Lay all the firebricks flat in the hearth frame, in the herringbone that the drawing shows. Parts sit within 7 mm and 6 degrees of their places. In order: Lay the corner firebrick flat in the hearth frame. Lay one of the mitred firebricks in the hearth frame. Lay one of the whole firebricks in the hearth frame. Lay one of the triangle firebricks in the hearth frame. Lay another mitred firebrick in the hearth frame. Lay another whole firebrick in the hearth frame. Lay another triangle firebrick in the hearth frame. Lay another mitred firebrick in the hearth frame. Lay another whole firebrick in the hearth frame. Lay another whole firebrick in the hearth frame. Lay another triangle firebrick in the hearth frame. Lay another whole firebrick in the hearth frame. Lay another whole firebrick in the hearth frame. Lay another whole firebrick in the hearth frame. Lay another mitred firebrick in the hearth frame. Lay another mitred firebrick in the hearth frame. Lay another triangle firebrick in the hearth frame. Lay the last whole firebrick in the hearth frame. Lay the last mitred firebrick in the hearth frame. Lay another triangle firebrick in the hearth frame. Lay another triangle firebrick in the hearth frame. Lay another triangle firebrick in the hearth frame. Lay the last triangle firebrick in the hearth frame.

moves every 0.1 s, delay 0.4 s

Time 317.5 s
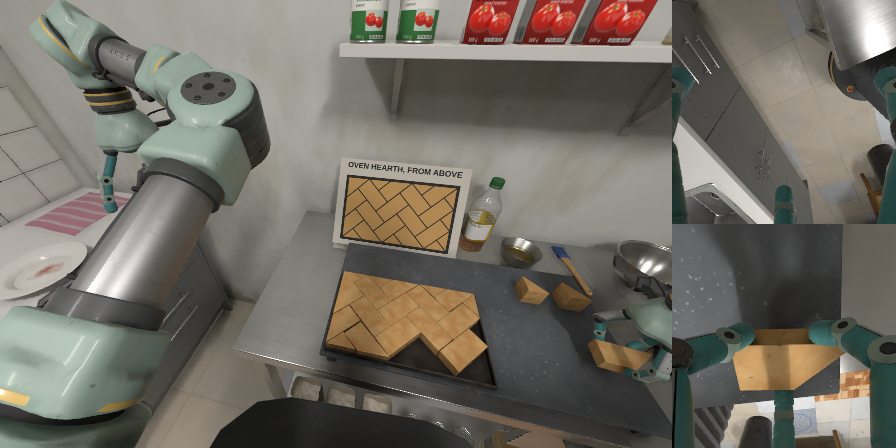C538 R647624307499600501561501421057t500465646i530513645m464521647e646555236 L411560361500600501599500485142t500582647i571459647m429459647e468519325

R430498499500514500500i490502498m515490496
R429499499500514501500
R428499499500514501500
R428499499500514501500
R428500498500514500500e490503540
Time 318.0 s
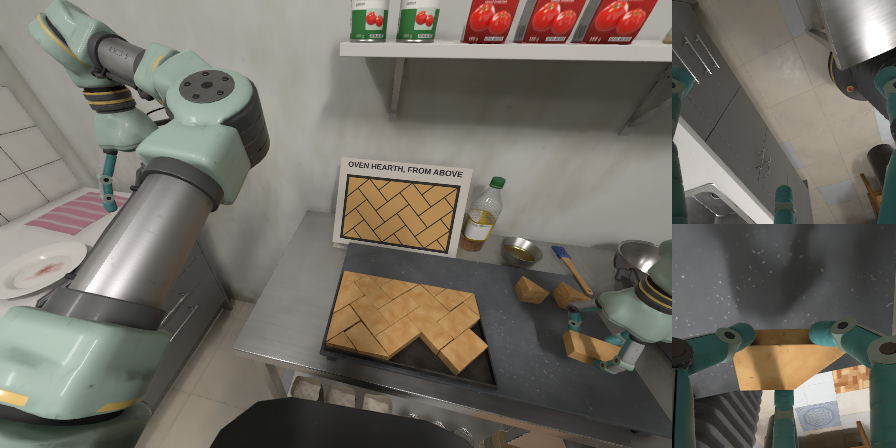C537 R628620308500600500551500414056t500466646i529514645m464521647e645554239 L411560361500600501599500485142t500582647i571459647m429459647e468518325

R428499499500514500500
R428499500500514500500
R429498502500514501500
R430497502500514501500
R433496501500513501500i491503498m515489496
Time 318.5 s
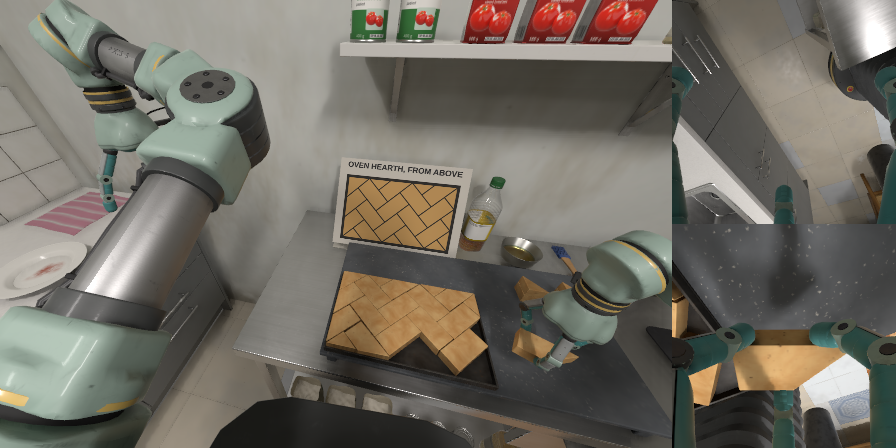C537 R600620308500600501533501405056t500466646i529514645m463521647e643555252 L411560361500600501599500485142t500582647i571459647m429459647e468518325

R437496501500512500500
R441498500500511500500
R446498500500510500500i493497498m517492496
R451499500500509501500
R458499500500508501500
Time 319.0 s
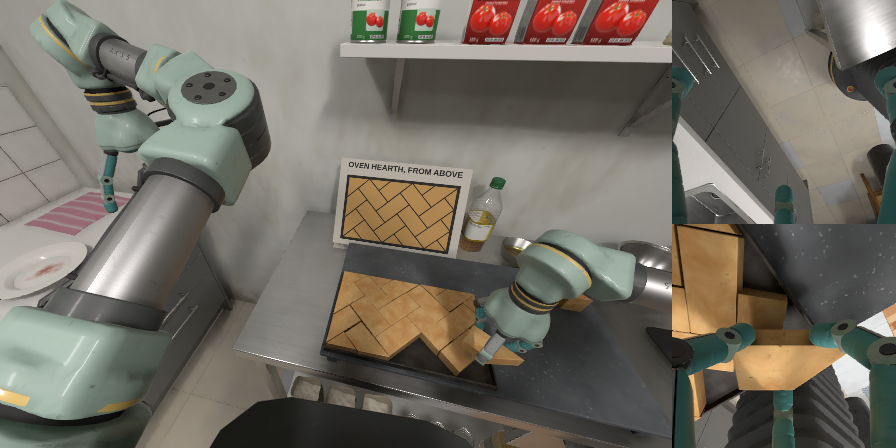C538 R577620309499600501517501402056t500466646i528515645m463520647e636558268 L411560361500600501599500485142t500582647i571459647m429459647e469518325

R466503500500507501500
R474506499
R483511499500504500500i491500498m515490496
R491513498
R496511498
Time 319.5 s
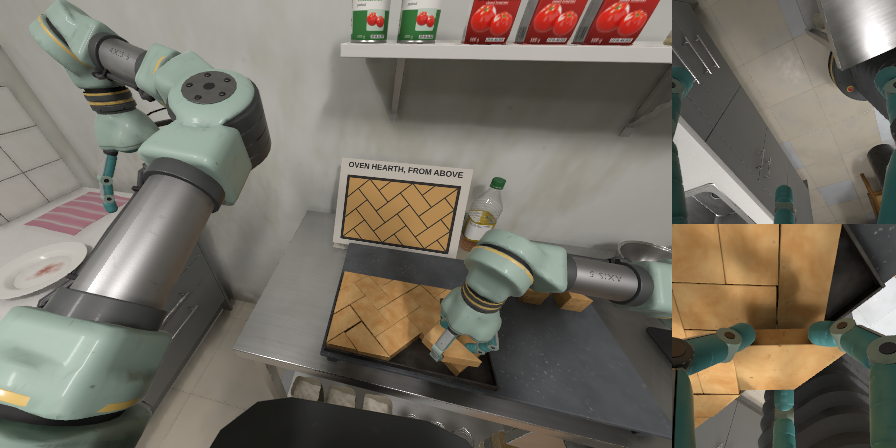C538 R557621310499600501504501400056t500466646i529513645m464521647e624562286 L411560361500600501599500485142t500582647i571459647m429459647e469518325

R499508498
hold
hold
Ri491501498m515490496
hold
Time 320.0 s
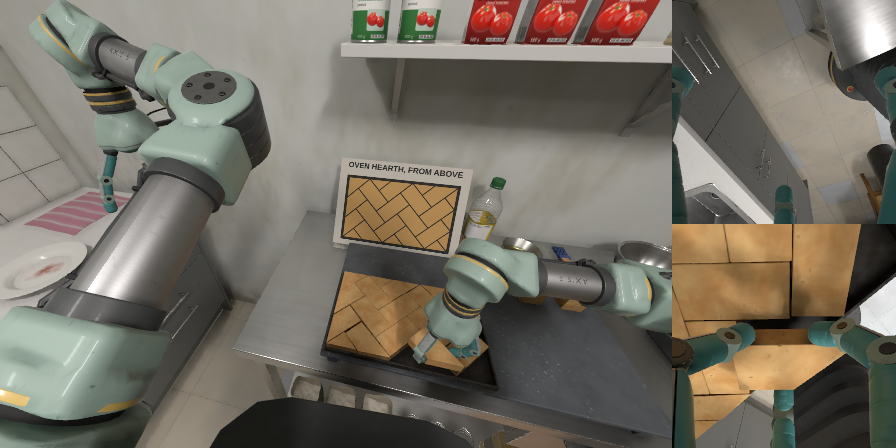C538 R553625310499600500501501400056t500466646i529513645m463521647e621565289 L411560361500600501599500485142t500582647i571459647m429459647e469518325

hold
hold
hold
R501499499
hold
